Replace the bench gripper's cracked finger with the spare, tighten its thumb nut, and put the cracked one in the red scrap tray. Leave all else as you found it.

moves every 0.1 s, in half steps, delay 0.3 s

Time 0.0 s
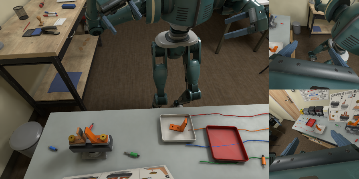C550 R489574392556557439420516442110e436606460 L589590405419549532535497594110e675611427

hold
B501498498
B505494494
B510489488
B514483482
B518477476
B522472471
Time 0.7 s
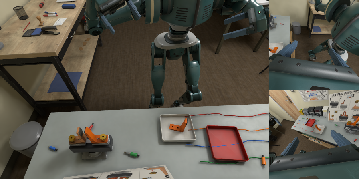C550 R487574392555557439420516443110e435606460 L587590404419549533536497593110e674611425

B525469466
B527466463
B529463461
B530462460
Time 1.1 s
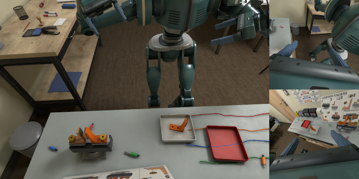C550 R471574389550557435416516449110e426606460 L571590393422549539543497590110e662611410

B530462460
B529462460
B528464462
B526467465
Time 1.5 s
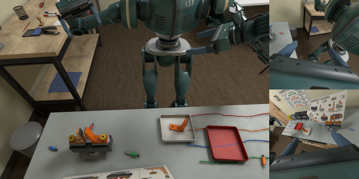C550 R445574387542557429410516459110e410606463 L546590379427549548553497585110e639611387

B524470468
B520474472
B516479478
B512485484
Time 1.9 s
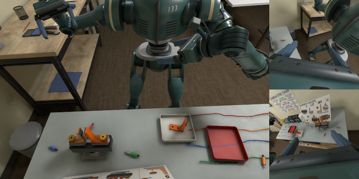C550 R422574388534557425406516469110e394606468 L521590369433549555562497578110e613611366

B508491489
hold
hold
hold
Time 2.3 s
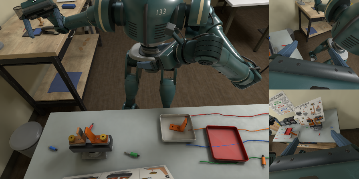C550 R409574389530557423405516474110e385606471 L507590366436549559566497575110e596611355

hold
Re499510486
Re498516471
Re498518468
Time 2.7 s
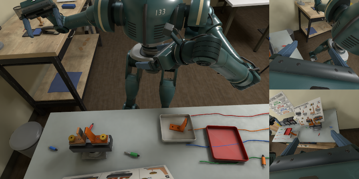C550 R408574390529557423404516475110e384606472 L506590365436549559567497574110e594611354

Re498518468
Re498518466
Re500518464
Re500516462
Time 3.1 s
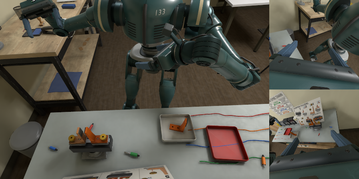C550 R408574390529557423404516475110e383608468 L506590365436549559567497574110e594611354

Re502516458
R502506493500500500460
R505522478500500500460
R511538463500500500460
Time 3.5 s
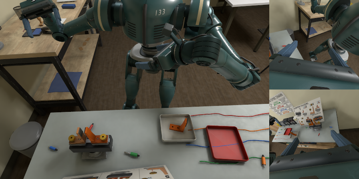C550 R408574390529557423404516475110e383612460 L506590365436549559567497574110e594611353

R514548453500500500460
R514552448503502498460
R514554448509508493460
R516554446518516483467
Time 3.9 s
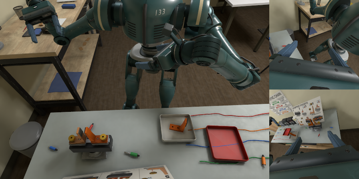C550 R409578386529557423404516475090e385616456 L506590365436549559567497574110e594611354

R516550446529528472500
R516548443537538466500e477448487
R515544442543546464500e477448462
R514540440543550464500e486462434
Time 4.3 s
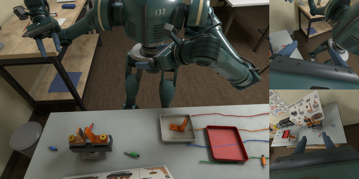C550 R413591373529562427405526484049e386618456 L506590365436549559567497574110e594611354

R515536439541554468500e499482412
R517534438539556469500
R519532437539556472500
R519530437538558474500e521486404
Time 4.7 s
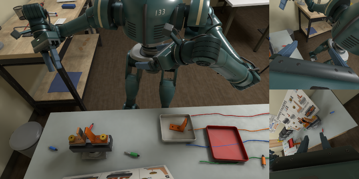C550 R416600361524576439416548526039e382608449 L506590365436549559567497574110e594611353

R519526437538560477500e520466413
R517524435535562480500e520460423
R517524435535562483500e526458423
R519524437534564485500e536464420
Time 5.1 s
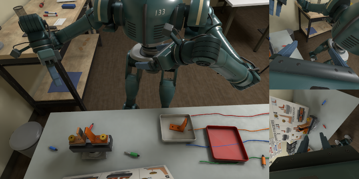C550 R420606349518586452442549565039e385607427 L506590365436549559567497574110e594611354

R517522435532566489500
R519522437529566492500
R520522435529568495500e553458429
R520522435529568498500e556440435
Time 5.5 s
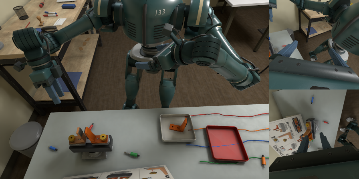C550 R424612334511595472490529595039e391599410 L506590365436549559567497574110e594611353

R516518436527566502500e570444431
R515518442522560503500
R513514456515544503500
R509508473508526504500
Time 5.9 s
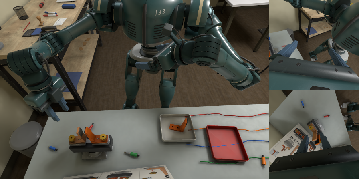C550 R428617320504599490538508592039e403590394 L506590365436549559567497574110e594611354

R503504488502512503500
hold
hold
hold
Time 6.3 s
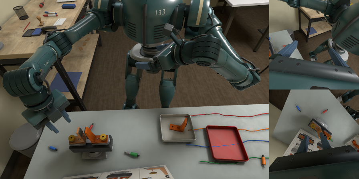C550 R430619312500600500561500579039e417584383 L506590365436549560567497574110e594611353

hold
hold
hold
R497500500
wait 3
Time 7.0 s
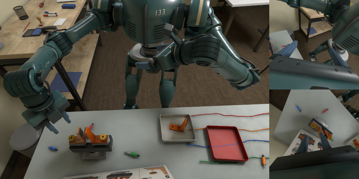C550 R430619312499600500563500578039e418584383 L506590365436549559567497574110e594611353

R492528503500504500497
R487558506500510500500
R487582506502518499500
R494586502499522498500
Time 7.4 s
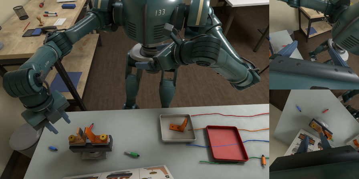C550 R430620312499600500563500578039e418584383 L506590365436549559567497574110e594611353

R498582501500518500500
R498574501500512500500
R500556500
R500538500
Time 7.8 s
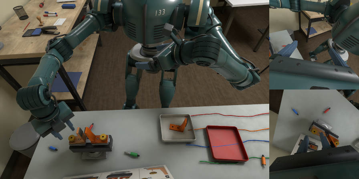C550 R428636313500600500572500569037e415592385 L506590365436549559567497574110e594611353

R500518500
R500506500
hold
R500500500500500500465
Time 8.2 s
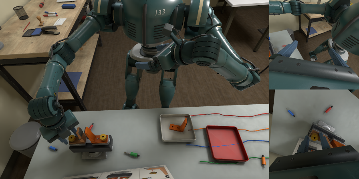C550 R428647313500600500575500566036e415598386 L506590365436549559567497574110e594611353

hold
hold
hold
hold
hold
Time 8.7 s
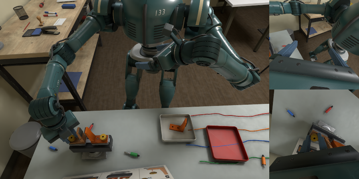C550 R428647313500600500575500567024e415599386 L506590365436549559567497574110e594611353

R499500498500454500500
R499500498500408500500
R500500497500386500500
R500500497500386500500
R500498497500384500500
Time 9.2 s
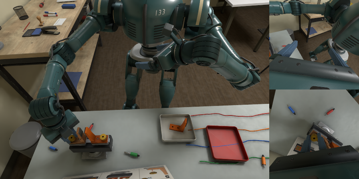C550 R428647313500600500566500575023e415598386 L506590365436549559567497574110e594611353

R502498496500384500500
R503498498500386500500
R503498498500386500500
R504498499500384500500
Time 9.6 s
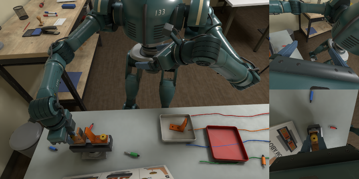C550 R428647313500600500479500598023e414597386 L506590365436549559567497574110e594611353

R504498499500384500500
R504498499500384500500
R506498501500384500500
R504496502500384500500
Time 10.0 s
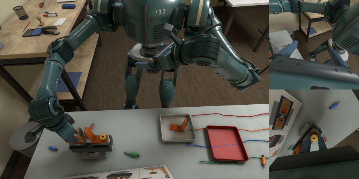C550 R428647313500600500414500550023e414595386 L506590365436549559567497574110e594611353

R504496502500386500500
R505496503500384500500
R505496503500384500500
R504496505500384500500
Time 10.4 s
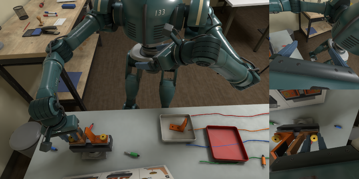C550 R428647313500600500402500480023e414594386 L506590365436549560567497574110e594611353

R504496505501384502500
R502496506501384502500
R501496504500384500500
R501496504500386500500
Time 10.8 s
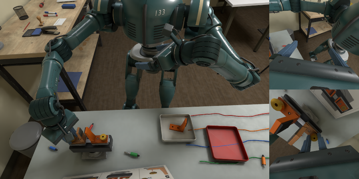C550 R428647313500600500459500409023e413593386 L506590365436549560567497574110e594611353

R501494504500384500500
R501494504500384500500
R500494503500386500500
R500494503501386502500
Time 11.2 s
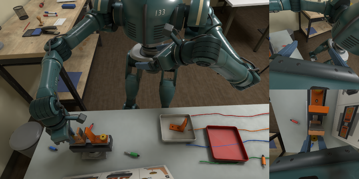C550 R428647313500600500530500405023e413592387 L506590365436549560567497574110e594611353

R500494503501392502500
R500494503500430500500
R500494503500474500500
hold
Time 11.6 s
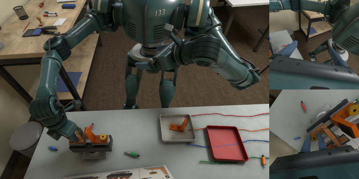C550 R428647313500600500591500458023e413592387 L506590365436549560567497574110e594611353

hold
R500494503500500500510
R500494503500500500508
hold
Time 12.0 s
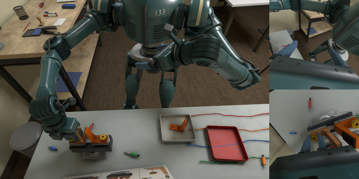C550 R428647313500600500599500488023e412591387 L506590365436549560567497574110e594611353

hold
R500502500500508500500
R500500500500548500500
R500500500500590500500
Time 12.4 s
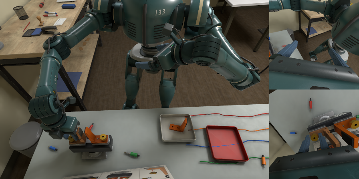C550 R428646313500600500599500489031e412591387 L506590365436549559567497574110e594611353

R500502500500610500500
R500502500500614500500
R499500498500616500500
R499500498500616500500
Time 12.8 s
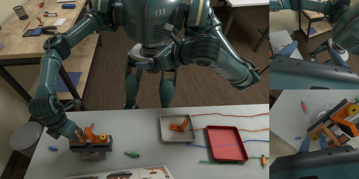C550 R428646313500600500586500448031e412591387 L506590365436549559567497574110e594611353

R500500500500614500500
R502500499499614498500
R502500499499616498500
R500502500500616500500e503512500
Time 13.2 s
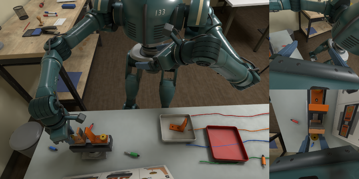C550 R428647313500600501519501402031e413592387 L506590365436549559567497574110e594611353

R500502500500614500500
R500502500500614500500
R500500500500616500500
R500500500500616500500
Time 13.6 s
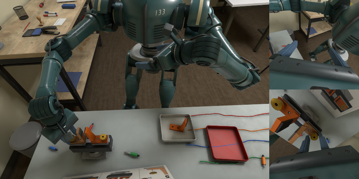C550 R428647313500600500440500420031e413593387 L506590365436549559567497574110e594611353

R500500500500614500500
R500500500500616500500
R500502500500616500500
R502500499500614500500
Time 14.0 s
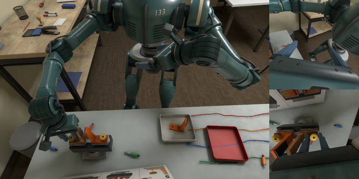C550 R428647313500600500400500491031e413594387 L506590365436549559567497574110e594611354

R502500499500614500500
R500500500500616500500
R498502501500616500500
R499500498500614500500
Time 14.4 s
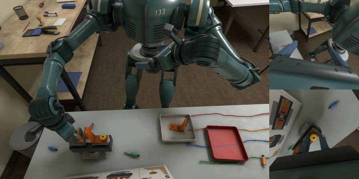C550 R428647313500600500427500568031e414595387 L506590365436549559567497574110e594611354

R500500500500614500500
R500502500500614500500
R500502500500616500500
R500500500500608500500
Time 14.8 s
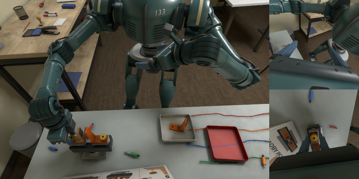C550 R428647313500600500491500600031e414596387 L506590365436549559567497574110e594611354

R500500500500570500500
hold
R500500500500504500500
R500500500500500500469
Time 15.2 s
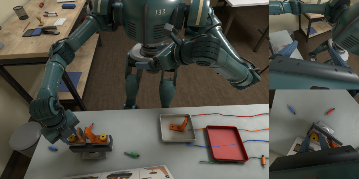C550 R428647313500600500571500570031e414598387 L506590365436549559567497574110e594611354

hold
hold
hold
R500500500500492500500
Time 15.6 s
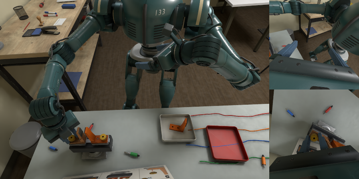C550 R428647313500600500575500566028e415598387 L506590365436549559567497574110e594611354

R500500500500454500500
R500498500500410500500
R500498500500390500500
R500498500500386500500
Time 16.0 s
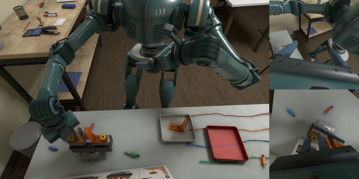C550 R428647313500600500571500570023e414598387 L506590365436549559567497574110e594611354

R500498500500384500500
R500498500501386502500
R500498500501386502500
R500498500500384500500
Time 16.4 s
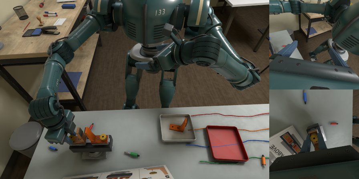C550 R428647313500600500500500600023e414597387 L506590365436549560567497574110e594611354

R500498500500384500500
R500498500500384500500
R500496500501386502500
R500496500501386502500
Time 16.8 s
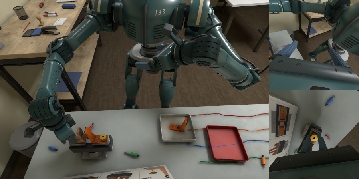C550 R428647313500600500426500567023e414595386 L506590365436549560567497574110e594611354

R498496501500384500500
R498496501500384500500
R498496501500384500500
R498496501500384500500
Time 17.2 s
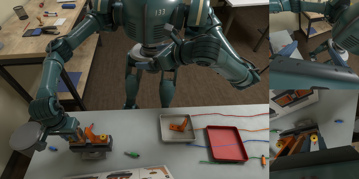C550 R428647313500600500400500490023e414594386 L506590365436549560567497574110e594611354

R498496501500386500500
R498496501500386500500
R498494501500386500500
R498494501500384500500
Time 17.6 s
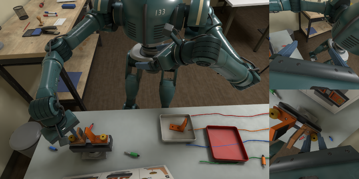C550 R428647313500600500433501426023e413593386 L506590365436549560567497574110e594611354

R498494501500384500500
R497494500500384500500
R497494500500386500500
R497494500498386501500
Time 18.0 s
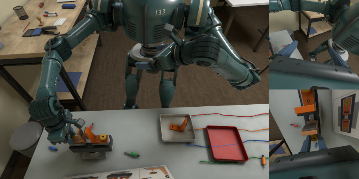C550 R428647313500600501520500402023e413592386 L506590365436549560567497574110e594611354

R499494498498384501500
R499494498500392500500
R499494498500430500500
hold
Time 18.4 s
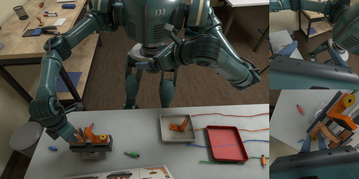C550 R428647313500600500586500449023e413591386 L506590365436549560567497574110e594611354

hold
R499494498498500501500
hold
hold
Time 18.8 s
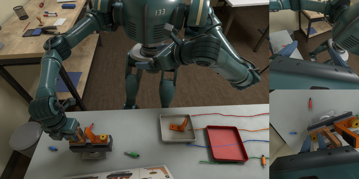C550 R428647313500600501599500488023e413591386 L506590365436549560567497574110e594611354

R499494498498502501510
R499494498498502501508
R500498500500500500500
hold
R501502502500508500500
R501500502500546500500
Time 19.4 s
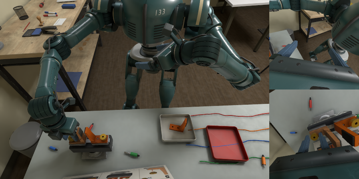C550 R428646313500600500599500488033e413591386 L506590365436549559567497574110e594611354

R500500500500588500500
R500502500500610500500
R500502500500616500500
R500500500500616500500e503512500
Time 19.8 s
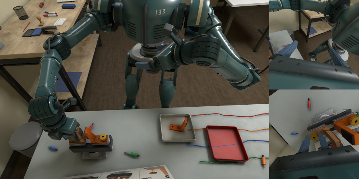C550 R428646313500600500597500475031e413591387 L506590365436549559567497574110e594611354

R500500500500616500500
R500500500500616500500
R500500500500616500500
R500500500499614498500
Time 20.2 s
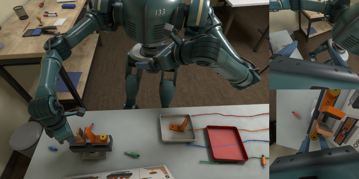C550 R428646313500600500548500413031e413592386 L506590365436549559567497574110e594611354

R500502500497614500500
R500500500498616501500
R502500499500616500500
R502500499500616500500
